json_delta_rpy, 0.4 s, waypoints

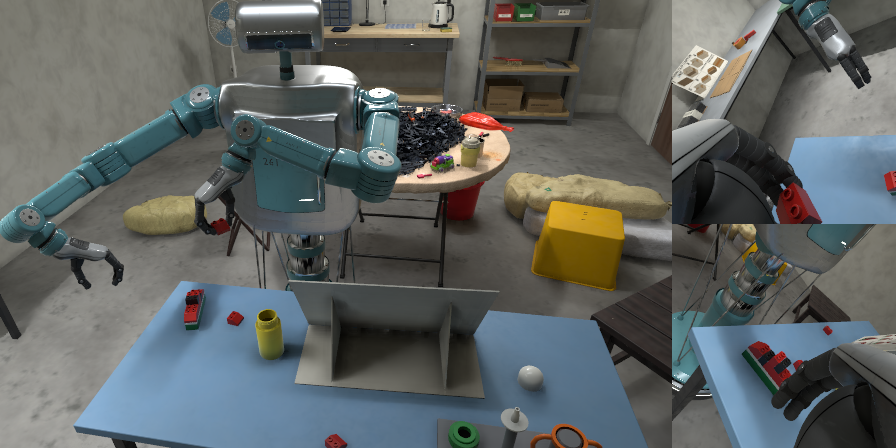R 461 -398 164, 0 0 -100, -46 89 0, 47, tips 15 16 124, 24 78 125, 7 78 125. L 412 -84 321, -2 2 -100, -74 67 2, 26, tips 16 -25 124, 25 -66 126, 6 -66 125. Base. Camera 1250 351 859, -84 -17 -52, -18 98 -3

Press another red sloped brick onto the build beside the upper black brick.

{"right": {"position": {"x": 0.2, "y": 0.2, "z": -0.1}, "rotation": {"roll": 0.1, "pitch": 0.0, "yaw": 0.0}, "thumb": {"thumb_x": -0.2, "thumb_y": 0.1, "thumb_z": 0.0}, "middle": {"middle_x": 0.0, "middle_y": -0.1, "middle_z": 0.0}}, "left": {"position": {"x": -6.2, "y": -102.7, "z": -45.8}, "rotation": {"roll": -0.6, "pitch": -0.2, "yaw": -15.4}, "grip": 0.12, "thumb": {"thumb_x": 2.4, "thumb_y": -21.1, "thumb_z": -6.0}, "index": {"index_x": -1.9, "index_y": 12.1, "index_z": -3.3}, "middle": {"middle_x": -0.2, "middle_y": 10.2, "middle_z": -4.1}}, "base": {"forward": 0.0, "left": -0.2, "turn_left": 0.0}}
